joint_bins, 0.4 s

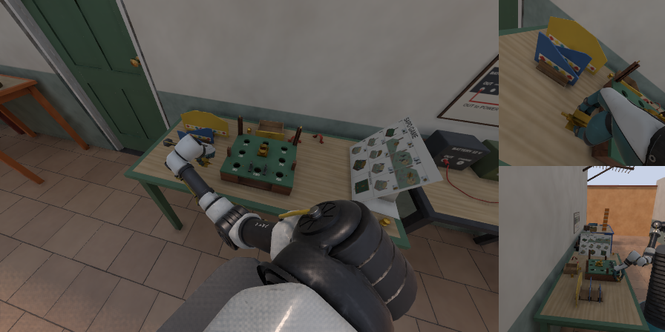R joints 34 0 75 -31 -82 59, 596 -316 82, 9 2 -100, 51 -86 3, 10, tips 14 31 124, 24 56 125, 6 56 125, -10 43 56, -22 42 51. Torso joints 326. Base. Head -46 46. Camera 73 -61 665, 45 -50 -74, -72 -70 4

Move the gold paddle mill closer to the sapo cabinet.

124 127 114 125 143 137 0 128 128 128 128 128 128 128 128 128 128 128 128 128 128 128 128 128 128 128 128 128
